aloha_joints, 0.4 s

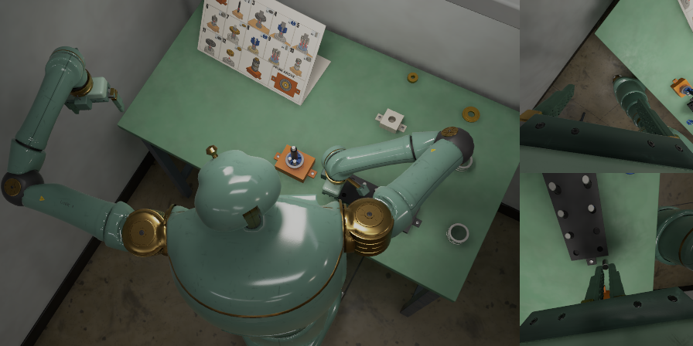R joints 77 50 -118 133 77 -83 52, 259 -199 931, 0 -1 -100, -90 43 0, 10. L joints 107 74 -82 103 153 -141 86, 394 419 1250, 0 0 -100, 0 -100 0, 110. Torso joints 448. Base. Camera -265 -117 2548, 34 8 -94, 0 -100 -9
[1.859, 1.293, -1.438, 1.804, 2.675, -2.455, 1.493, 1.00, 1.342, 0.867, -2.057, 2.319, 1.347, -1.452, 0.911, 0.09, 0.448, 0.000, 0.000, 0.000]

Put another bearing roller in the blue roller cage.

[1.858, 1.293, -1.437, 1.803, 2.675, -2.454, 1.491, 1.00, 1.375, 0.507, -1.948, 2.126, 1.553, -1.518, 1.230, 0.00, 0.448, 0.000, 0.000, 0.000]
